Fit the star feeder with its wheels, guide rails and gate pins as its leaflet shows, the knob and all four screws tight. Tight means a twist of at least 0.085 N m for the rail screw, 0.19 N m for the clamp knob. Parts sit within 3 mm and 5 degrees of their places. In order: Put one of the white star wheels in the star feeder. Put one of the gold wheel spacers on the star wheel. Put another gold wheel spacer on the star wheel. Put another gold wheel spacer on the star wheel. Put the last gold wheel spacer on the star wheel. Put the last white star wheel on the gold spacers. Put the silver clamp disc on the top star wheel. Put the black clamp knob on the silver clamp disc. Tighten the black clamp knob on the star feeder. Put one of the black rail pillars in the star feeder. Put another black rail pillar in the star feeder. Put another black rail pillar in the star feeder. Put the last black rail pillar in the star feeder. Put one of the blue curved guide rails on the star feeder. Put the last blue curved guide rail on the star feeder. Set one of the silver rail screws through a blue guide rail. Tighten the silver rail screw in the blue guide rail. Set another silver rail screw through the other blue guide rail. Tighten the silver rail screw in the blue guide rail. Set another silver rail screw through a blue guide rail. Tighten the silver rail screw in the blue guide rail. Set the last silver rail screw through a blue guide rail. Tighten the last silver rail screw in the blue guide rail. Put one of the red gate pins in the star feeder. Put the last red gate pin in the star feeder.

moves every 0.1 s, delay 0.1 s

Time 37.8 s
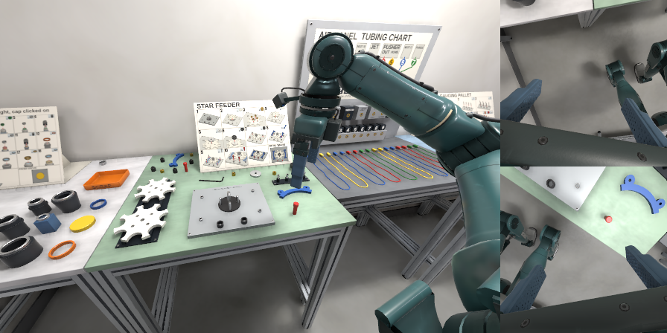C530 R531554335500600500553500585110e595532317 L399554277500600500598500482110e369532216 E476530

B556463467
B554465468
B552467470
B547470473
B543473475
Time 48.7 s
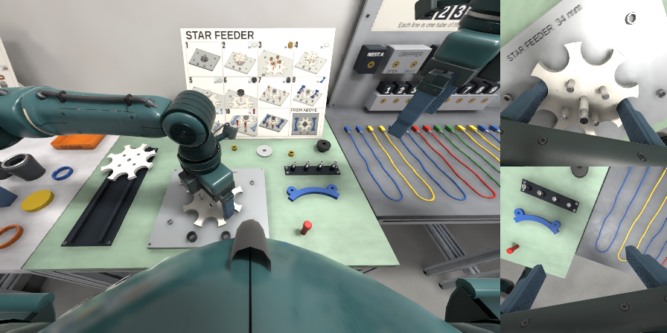C549 R572547316500600500583500556110e624525274 L479591304500600500572500430095e404535303 E500549

hold
hold
L500497500
L500488500
L500478500
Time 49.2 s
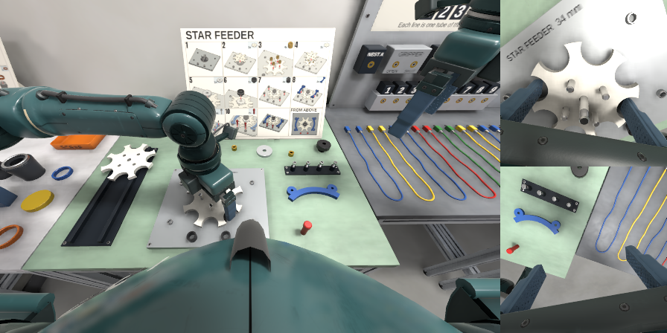C549 R572547316500600500583500556110e624525274 L479591304500600500572500430107e404535303 E500549

L500469500
L501463505500499500460
L504462518500495501460
L507469533500491501460e511482503
L509483546500488500460e513489505
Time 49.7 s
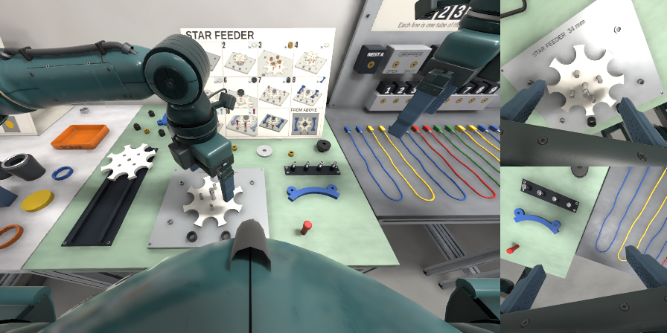C549 R572547316500600500583500556110e624525274 L480574308499600500574501433097e405526303 E500549

L509496553500486500460
L509501557500485500460
L509503557501485500462
L509506554501484500500
L508512547501486500500
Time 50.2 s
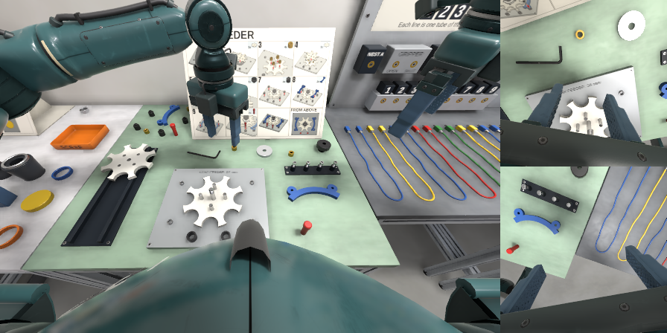C549 R572547316500600500583500556110e623525274 L485569336499600499589500454052e416524308 E500549

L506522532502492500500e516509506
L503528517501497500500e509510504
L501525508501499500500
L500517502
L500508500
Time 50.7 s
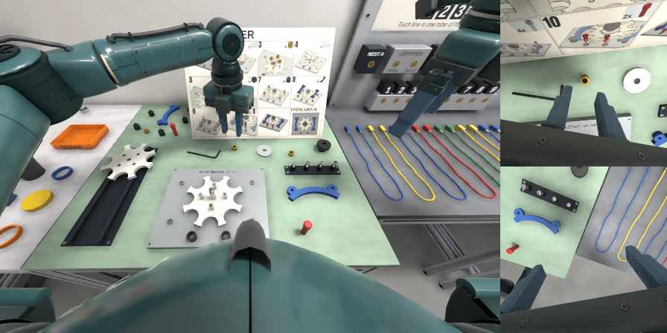C549 R572547316500600500583500556110e623525274 L488580351499600499594500467032e424529311 E500549

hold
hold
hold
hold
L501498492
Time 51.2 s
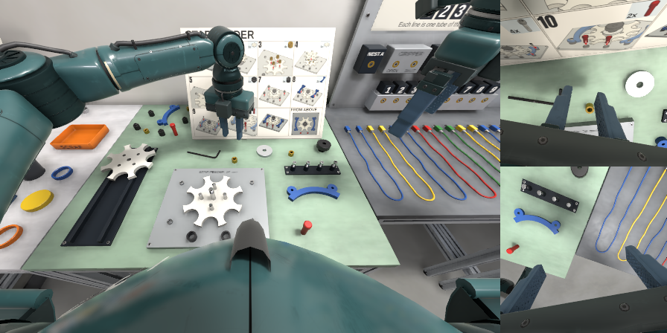C549 R572547316500600500583500556110e623525274 L488582351500600500594500467032e424530311 E500549

L502496483
L502494477
L502495475
L502501481
L501507490
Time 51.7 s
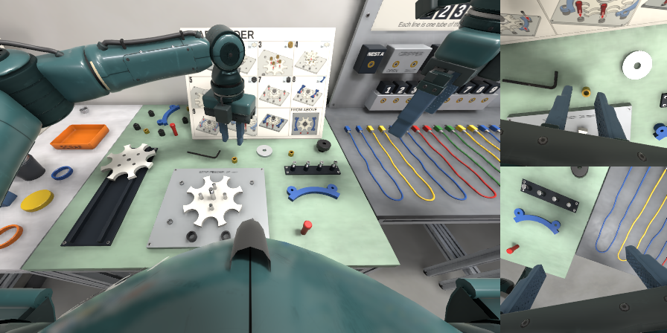C549 R572547316500600500583500556110e624525274 L488580342500600501594501467032e420529310 E500549

L500506496499500499500
hold
hold
hold
L500508499
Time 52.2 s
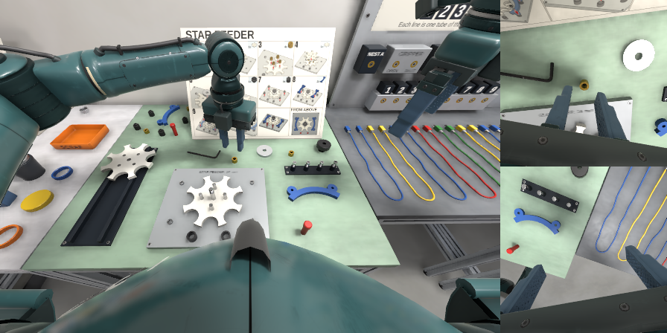C549 R572547316500600500583500556110e624525274 L489581339501600500594499467032e419530310 E500549

L500516497500500501500
L500520497
L501521498e499506500
L500519498
L500514499
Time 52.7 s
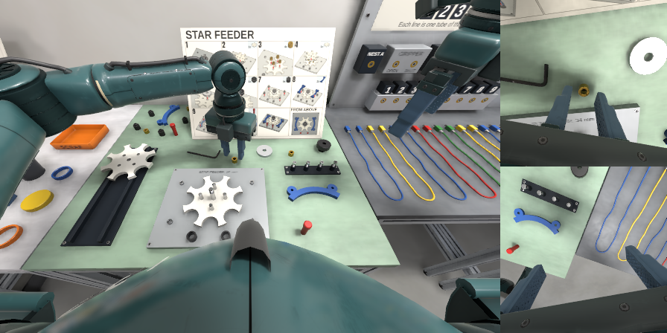C549 R572547316500600500583500556110e623525274 L489590338500600500594500467032e419533310 E500549

L500507500
hold
hold
L500500500500500500476
hold
hold
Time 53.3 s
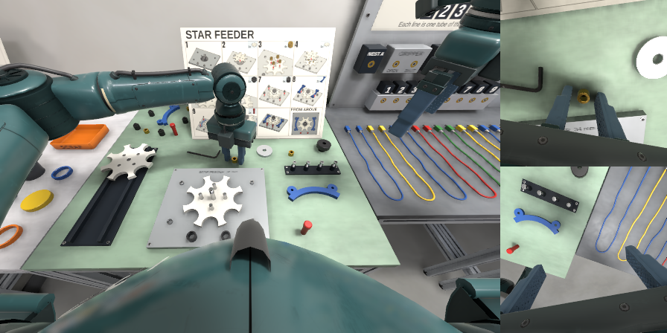C549 R572547316500600500583500556110e623525274 L489593338500600500594500467031e419535310 E500549

hold
hold
hold
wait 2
L500490500
L499479498
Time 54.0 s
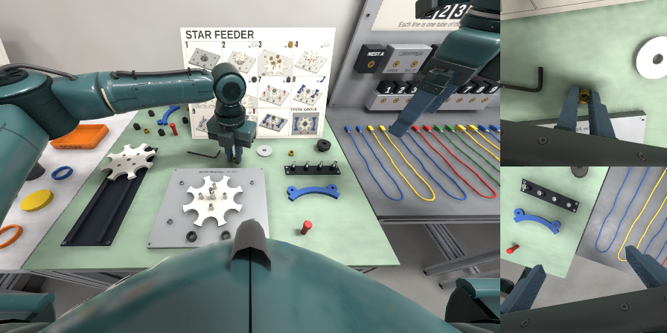C549 R572547316500600500583500556110e623525274 L489593338500600500594500467015e419535310 E500549

L494474485
L489474470
L485475459
L483476453e474486487
L484482457e478489488
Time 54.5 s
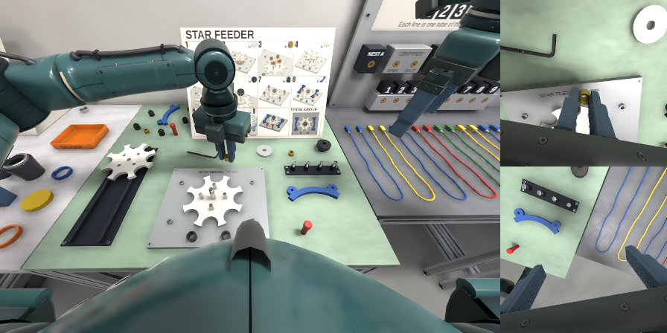C549 R572547316500600500583500556110e623525274 L485580326500600501594500467015e412529307 E500549

L487491464499501500500e483493490
L492504478
L497511491
L499510497
hold
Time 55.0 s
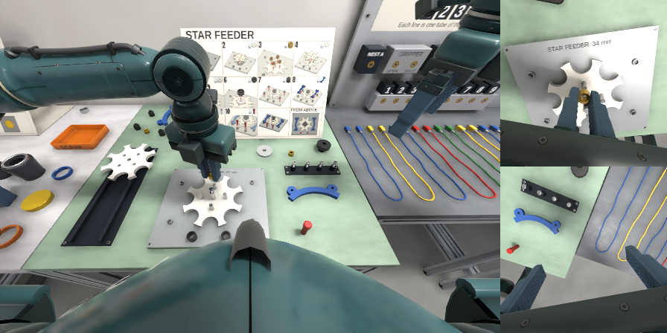C549 R572547316500600500583500556110e624525274 L479578311500600500594500466015e404527303 E500549

hold
hold
L500501501
L501502500
L501504500
L500504500
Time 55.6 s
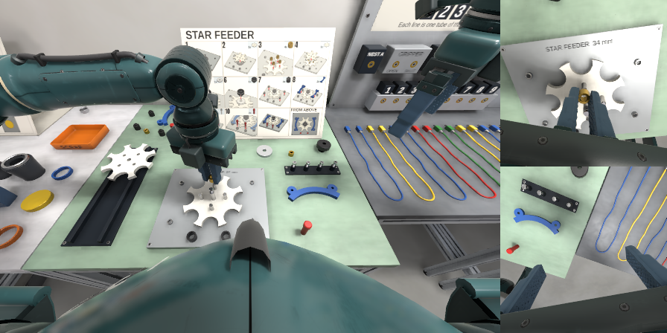C549 R572547316500600500583500556110e624525274 L479580311500600500594500466015e404528303 E500549

L500504500
L500504500
L501504499
L500505499
L500505500
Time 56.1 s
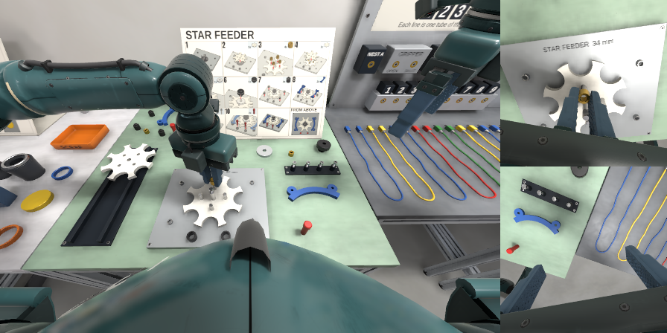C549 R572547316500600500583500556110e623525274 L479582311500600500594500466015e404529303 E500549

L500505500
L500506500
L500507500
L500506501
L500505501
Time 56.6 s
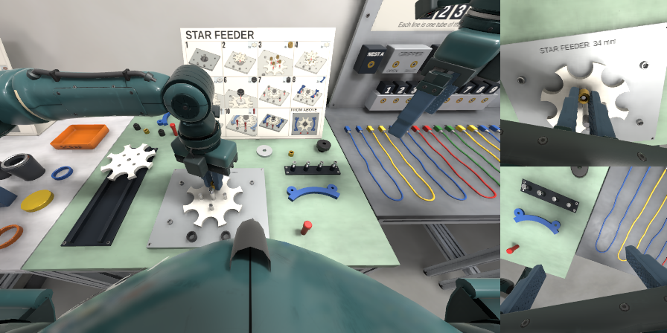C549 R572547316500600500583500556110e624525274 L479585311500600500594500466015e404531303 E500549

L500505500
L500506500
L500505500
hold
hold
L500501500500500500510
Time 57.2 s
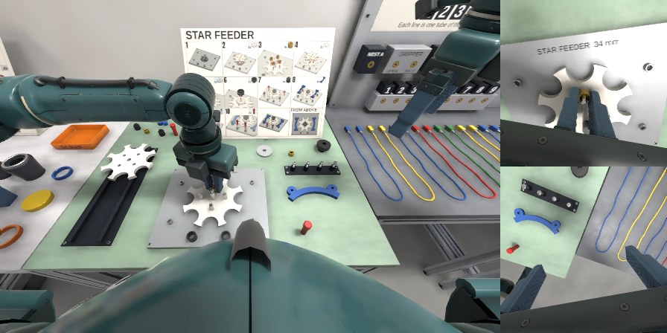C549 R572547316500600500583500556110e624525274 L479588311500600500594500466015e404532303 E500549

hold
hold
hold
L500498500
L500491501
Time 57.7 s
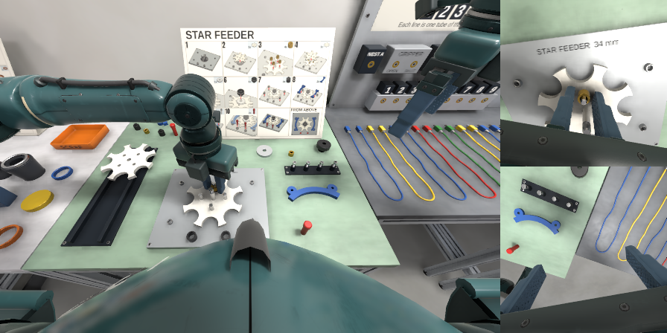C549 R572547316500600500583500556110e624525274 L479588311500600500594500466025e404532303 E500549

L500483501
L500476500
L500473500
L500477500
L500484500
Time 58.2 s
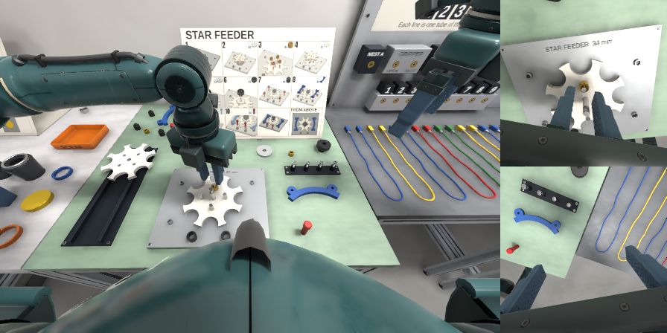C549 R572547316500600500583500556110e624525274 L479578311500600500594500466025e404527303 E500549

L500492500
hold
hold
B500503501
B503509502
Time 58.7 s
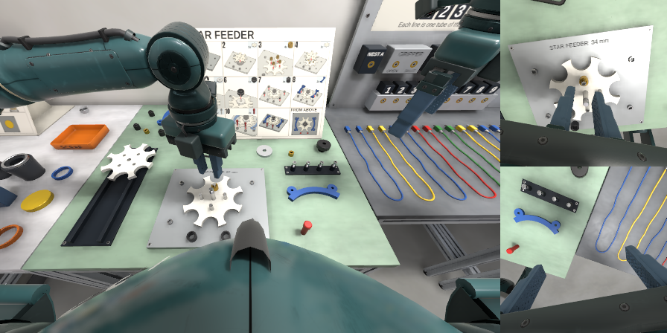C549 R572547316500600500583500556110e624525274 L479574311500600500594500466025e404526303 E500549

B506516504
B507519505
B506517504
B503509502
hold
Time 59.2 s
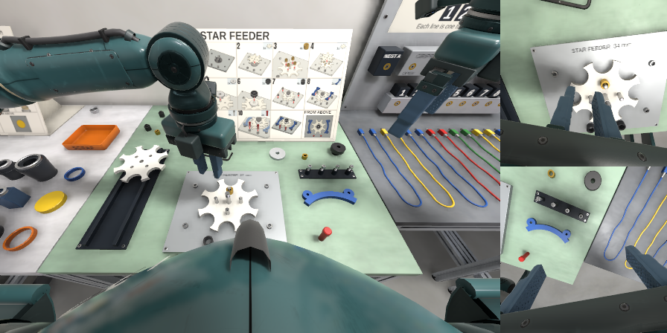C549 R572547316500600500583500556110e624525273 L479574311500600500594500466025e405526303 E500549

hold
hold
hold
hold
L494500508501500499507
L488500518503500499500
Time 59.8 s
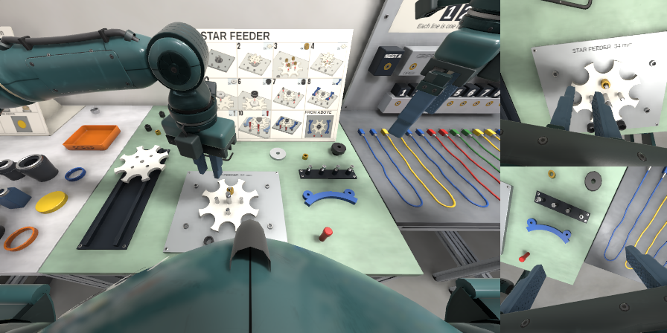C549 R572547316500600500583500556110e623525274 L479574311500600500594500466025e404526303 E500549

L482501528505500498500
L477501535506500498500
L472501542508500497500
L469500547509500497500
L467500550509500497500
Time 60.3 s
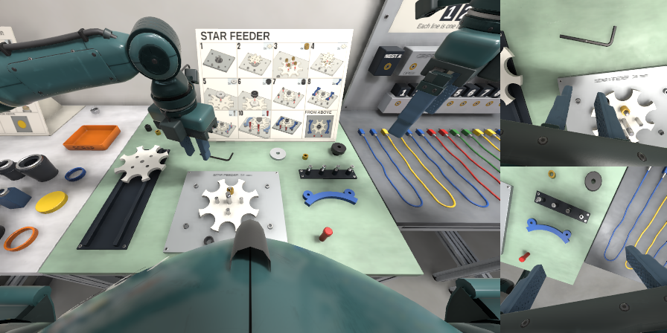C549 R572547316500600500583500556110e624525274 L468574327504599510594500466032e395529297 E500549

L467500549509501497500e486504488
L467500549509501497500e489502490
L467500550510500497500
L468501550510500497500
L470500551509500497500
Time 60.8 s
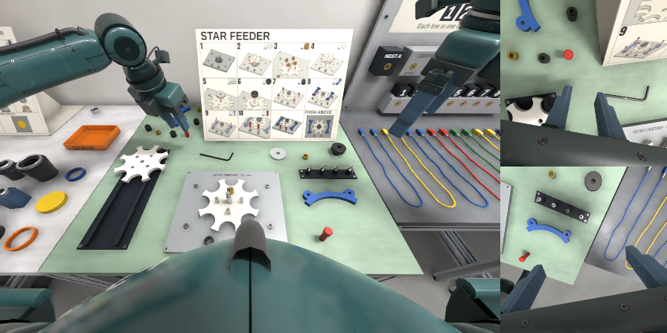C549 R572547316500600500583500556110e624525274 L450574355510596526594499465032e388532291 E500549

L479500554508500498500
L491499556507500498500
L506500555505500499500e533498527
L518501551
L521505543
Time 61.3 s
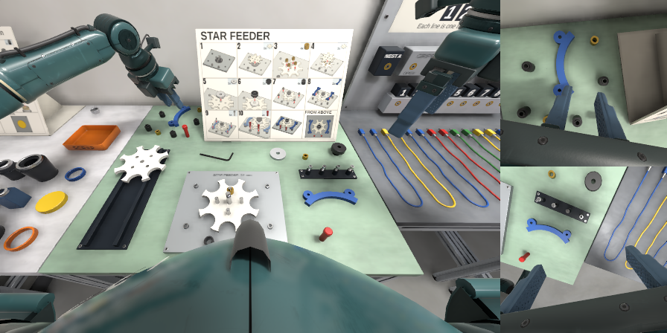C549 R572547316500600500583500556110e624525274 L441574384514592538594500465032e396534299 E500549

L518511532
L512513521
L508513511
L504508505
hold
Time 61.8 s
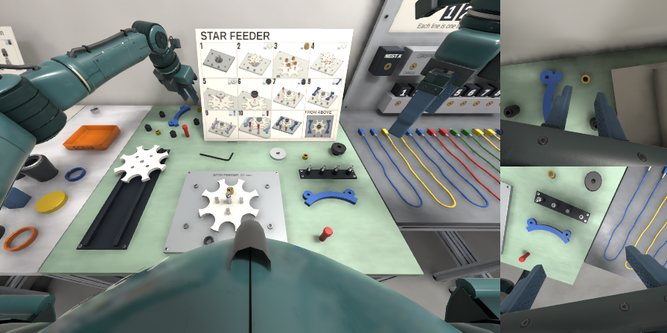C549 R572547316500600500583500556110e623525274 L448580400514591538594500465032e414536308 E500549

hold
hold
L502508503
L504517506
L505521508
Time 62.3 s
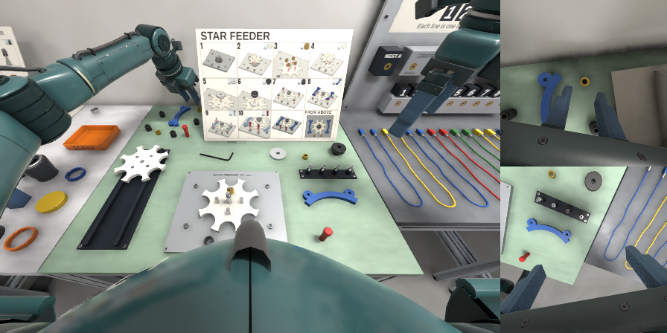C549 R572547316500600500583500556110e624525274 L449582401514591538594500465032e415537309 E500549

L505521509
L504518508
L503515506
L501508503
hold
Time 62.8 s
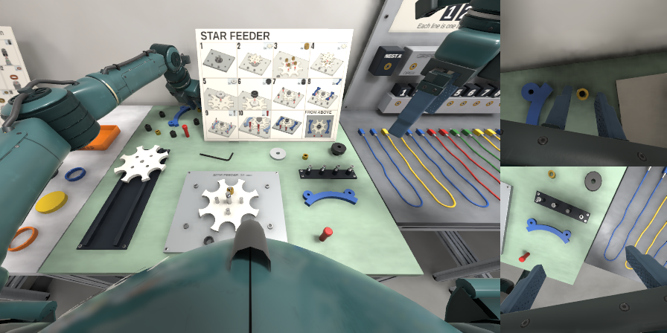C549 R572547316500600500583500556110e623525274 L451592405514591538594500465032e423542311 E500549

hold
L500500500500500500476
hold
hold
hold
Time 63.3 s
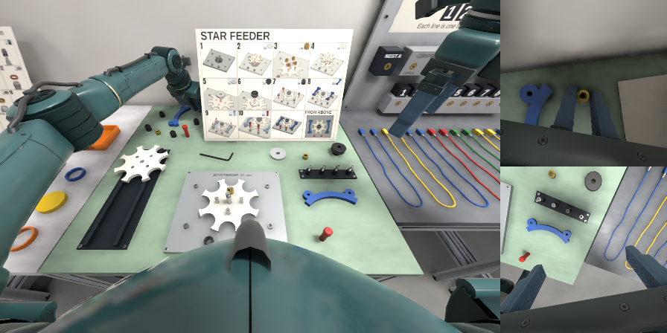C549 R572547316500600500583500556110e624525274 L451593405514591538594500465016e423543311 E500549

hold
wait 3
L499489498
L497480494
L487480482499504501500e469488490
L475485470498509501500
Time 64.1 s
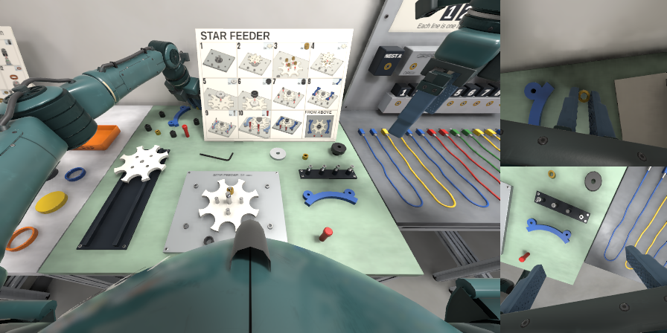C549 R572547316500600500583500556110e623525274 L451589404514591538594500465015e420541311 E500549

L465489460497513501500
L460493454497516502500
L462495451497517502500
L467494448497518501500e455498463
L479493443497520500500e461497461
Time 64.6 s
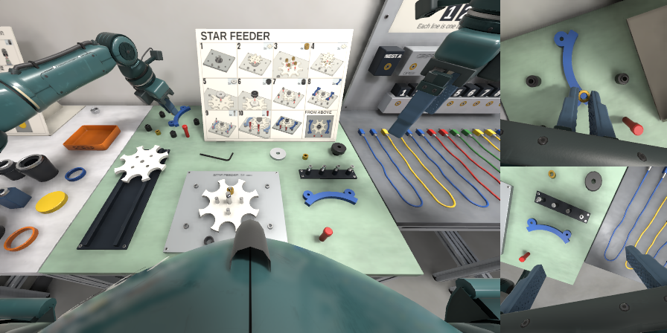C549 R572547316500600500583500556110e624525274 L433583382519593532583502444015e393539296 E500549

L496493440497521500500e469499465
L515493441497520500500e478499471
L530494446498519500500e487498481
L539494449499518500500
L543494451499517499500
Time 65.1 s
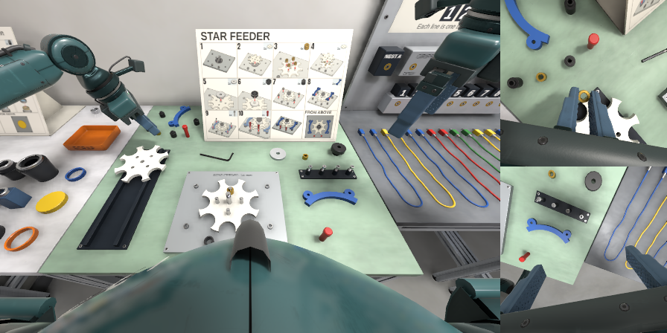C549 R572547316500600500583500556110e624525274 L434579351528594520557501418015e377538278 E500549

L545493452498517498500
L544494453499517498500
L544494453500517497500
L545494452500517497500e506496509
L545493452500517497500e510493514
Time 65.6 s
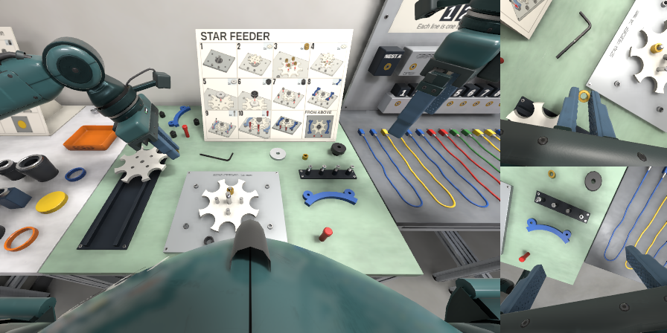C549 R572547316500600500583500556110e624525274 L457575325534593510528500404015e377538278 E500549

L543494454500516497500
L539499461500513497500
L532505471500510497500
L522511483500506498500
L513514493
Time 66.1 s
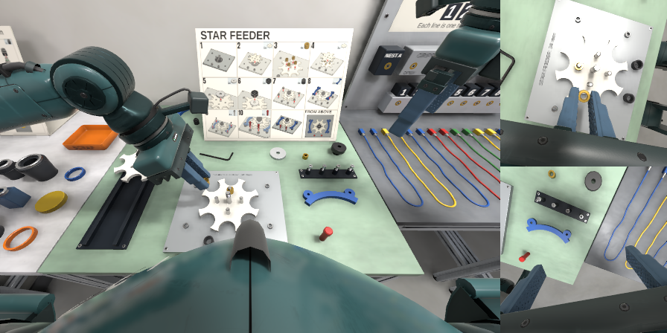C549 R572547316500600500583500556110e623525274 L479574303540592501502500400015e384535287 E500549

L506509499
hold
L500500500500501500500
hold
hold
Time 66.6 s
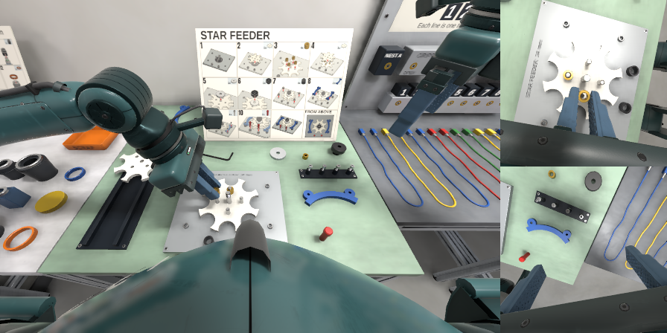C549 R572547316500600500583500556110e623525274 L482578301541591500500500400015e386537290 E500549

hold
L499502500
L499504500
L499505500
L499504501
L500504501
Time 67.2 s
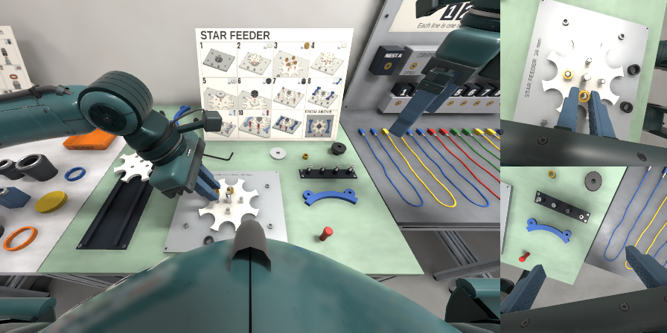C549 R572547316500600500583500556110e623525274 L482579301541591500500500400015e386538289 E500549

L500505500
L500505499
L500505500
L500506500
L500506500
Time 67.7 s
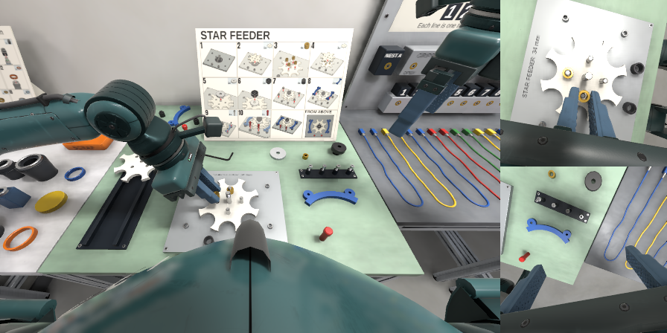C549 R572547316500600500583500556110e623525274 L482582302541591500500500400015e385539289 E500549

L500506500
L500506500
L500505500
L500505500
L500506500
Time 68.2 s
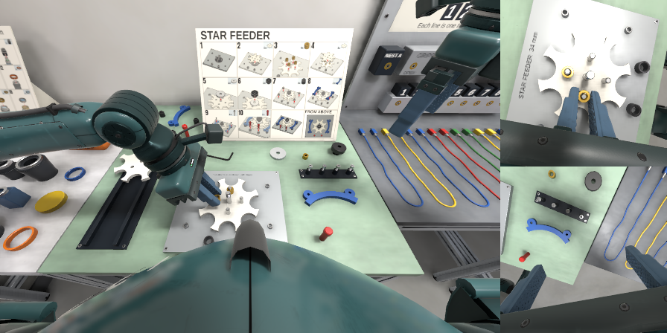C549 R572547316500600500583500556110e623525274 L482585302541591500500500400015e385541289 E500549

L500505500
L500503500
hold
hold
L500500500
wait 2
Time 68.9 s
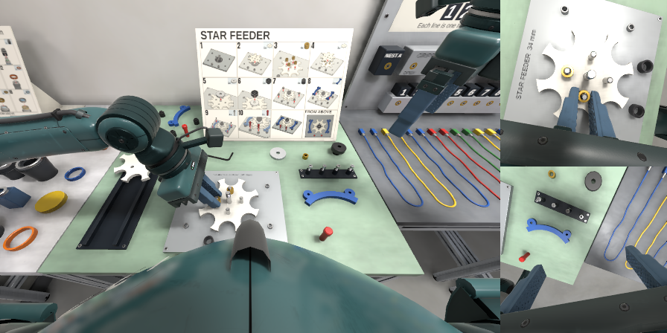C549 R572547316500600500583500556110e623525274 L482587302541591500500500400015e385542289 E500549

hold
L500500500500500500510
hold
hold
hold
L500496500
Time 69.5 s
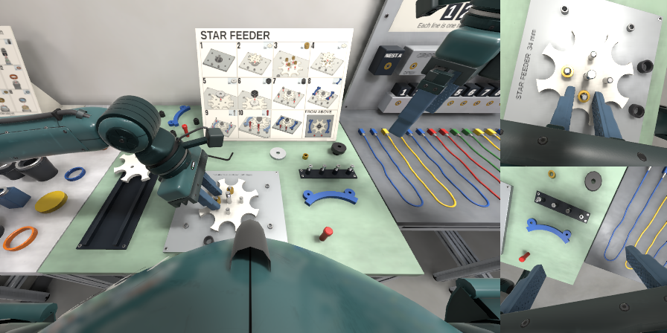C549 R572547316500600500583500556110e623525274 L482587302541591500500500400025e385542289 E500549

L499487500
L493481504500499501507
L482480515499499503500
L472485528499498504500
L465492539499497506500
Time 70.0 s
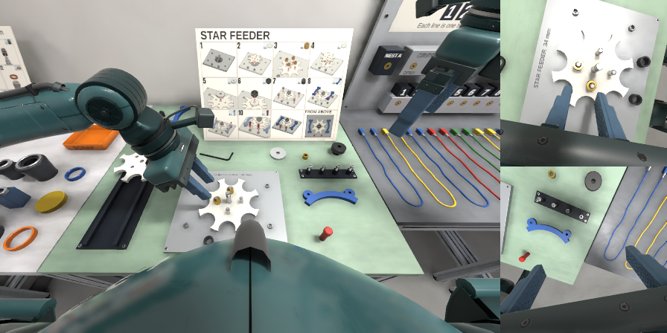C549 R572547316500600500583500556110e623525274 L476579306538592500501500400032e384539287 E500549

L460497547499497509500
L459499550499497509500
L459500550499497509500e504493504
L459500550500496510500
L459499551500496510500
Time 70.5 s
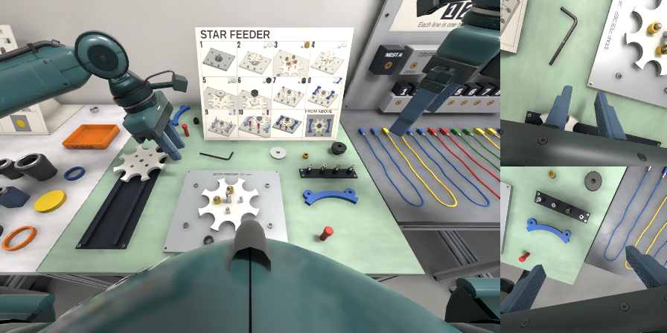C549 R572546316500600500583500556110e623525274 L454576332524597499507498400032e382535286 E500549

L459499550500497509500
L458499549500497509500
L458499550500496510500
L461501548501496510500e521491518
L468504540501497509500
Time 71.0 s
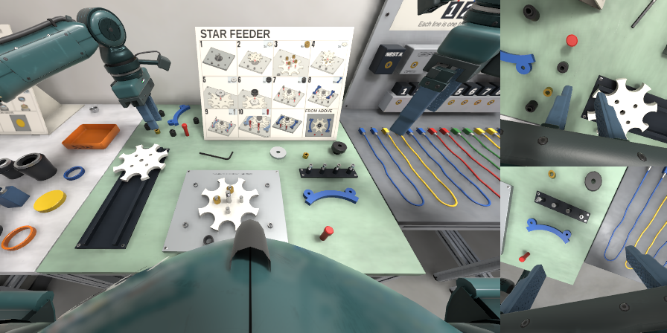C549 R572546316500600500583500556110e623525274 L431575359508600499514498401032e390533294 E500549

L475508530501498507500
L487515517
L496516506
L499509502
hold
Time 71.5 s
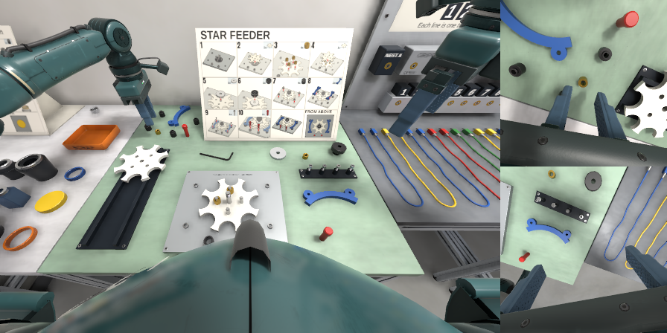C549 R572547316500600500583500556110e623525274 L422582370500600499517499401032e398534299 E500549

hold
hold
L500508500
L501516500501500500500
L501520500
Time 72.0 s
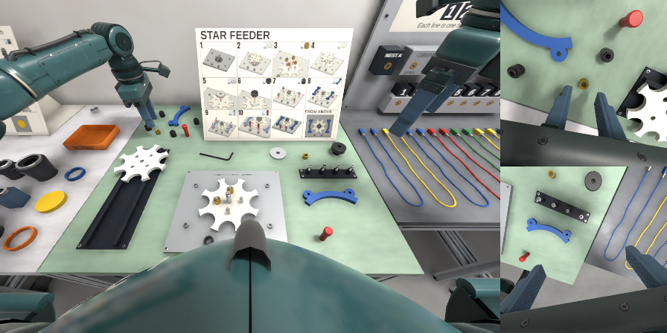C549 R572547316500600500583500556110e623525274 L423584370500600500517500401032e397534299 E500549

L500519500
L500517500
L500513500
L500507500
hold
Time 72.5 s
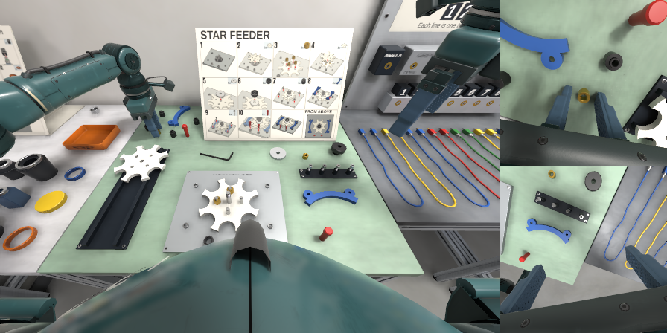C549 R572547316500600500583500556110e623525274 L423593370500600500517500401032e397539299 E500549

hold
L500500500500500500476
hold
hold
hold
hold
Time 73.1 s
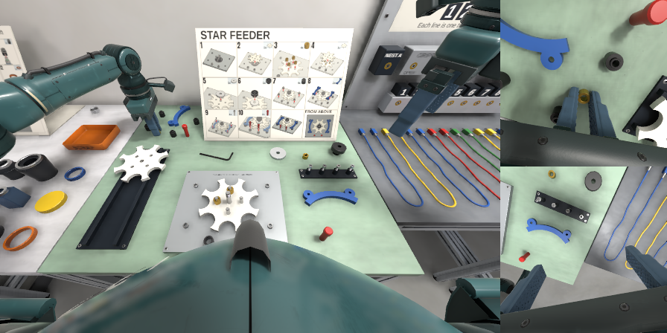C549 R572547316500600500583500556110e623525274 L423593370500600500517500401015e397539299 E500549

hold
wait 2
L501490500
L503480497500501500500
L513479485500507500500e493487495
L524484473500515500500e488491491
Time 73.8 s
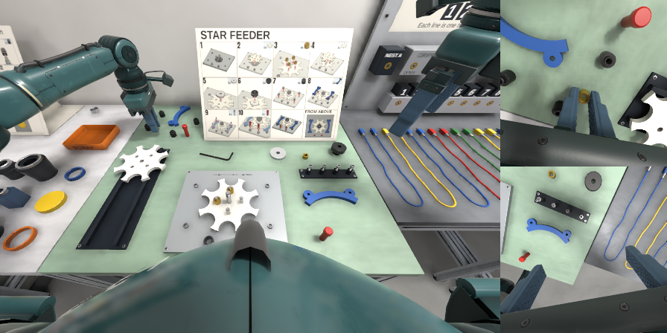C549 R572547316500600500583500556110e623525274 L424588369500600501515501401015e396538299 E500549

L533489462499520500500e486495488
L538492456499523500500
L540492454499524500500
L541491453499525499500
L540492453499525499500
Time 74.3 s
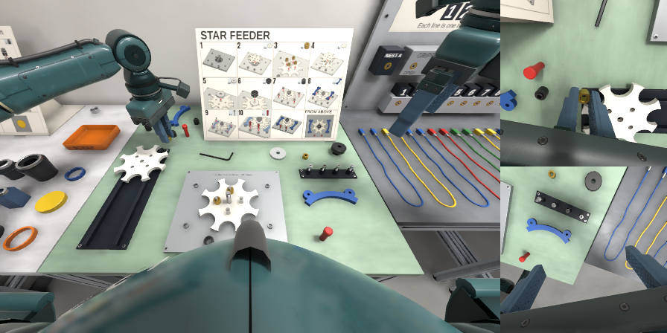C549 R572547316500600500583500556110e623525274 L444582347499600501474501403015e390534294 E500549

L539492454499525500500
L541492453499525500500e510493508
L542491454499525500500
L540492454499524500500
L540492454499525499500
